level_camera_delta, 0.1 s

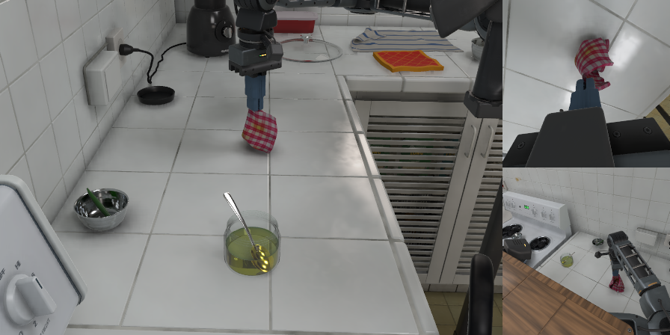R 12 407 957, 1 100 0, 83 0 56, 2. Camera 1432, 0 51 86, 100 -1 0

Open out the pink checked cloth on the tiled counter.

R489500495500500501498
